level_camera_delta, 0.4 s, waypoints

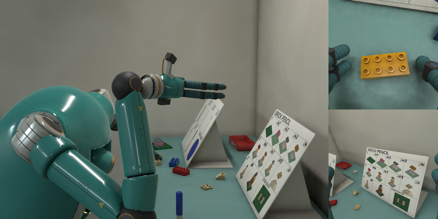R 90 137 1150, 75 7 66, 65 12 -75, 126, tips 0 -75 146, 12 74 147, -12 74 147. L -43 519 1879, 71 65 28, 26 13 -96, 86, tips 0 52 145, 12 -51 146, -12 -51 147. Base. Camera 548, 0 17 99, 100 1 0

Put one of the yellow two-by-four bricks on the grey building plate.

R500500500 L500507500498500501501t500500500i500500500m500500500 B500500500
